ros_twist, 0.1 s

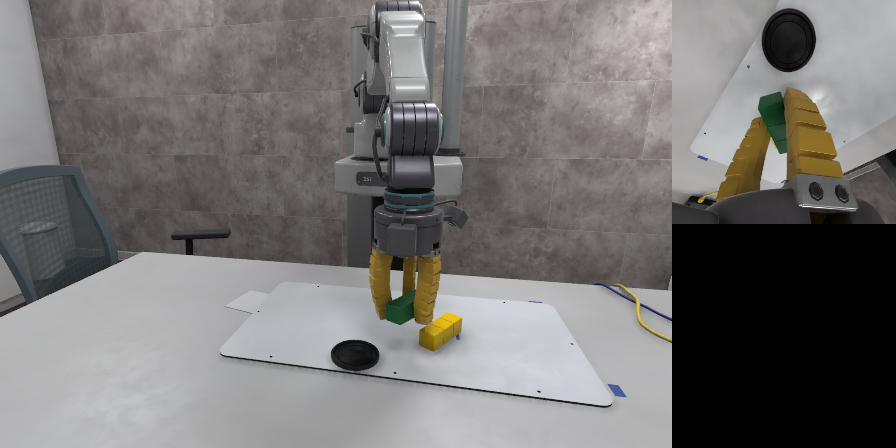R 596 119 53, 0 0 -100, -53 -85 0, 34. Camera 1103 157 313, -93 -25 -26, -25 97 -1

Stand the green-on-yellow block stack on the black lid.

twist: {linear: {x: -0.042, y: 0.068, z: -0.009}, angular: {x: 0.00, y: 0.00, z: 0.00}}
gripper: {position: 0.025}
